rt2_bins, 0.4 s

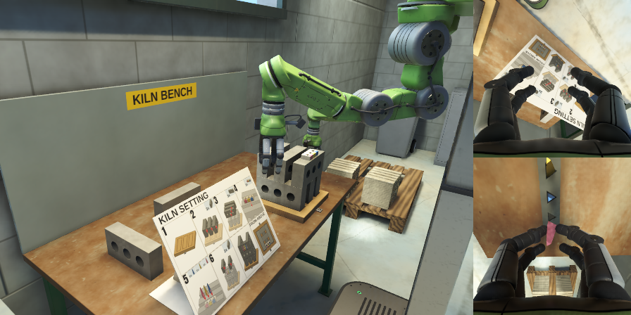R 517 -240 87, 0 0 -100, 100 0 0, 10, tips 17 -13 146, 18 13 146, -18 20 146, -18 -20 147. L 356 500 344, 0 0 -100, -60 80 0, 57, tips 19 36 146, 18 -37 147, -18 -36 147, -18 36 147. Base. Camera -46 1249 681, 53 -77 -35, -82 -58 3

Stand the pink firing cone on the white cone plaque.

0 127 130 138 128 128 128 255 128 128 128 128 128 128 128 128 128 128 128 128 128 128 128 128 128 128 140 128 128 128 128 128 128 128 128 128 128 128 128 128 128 128
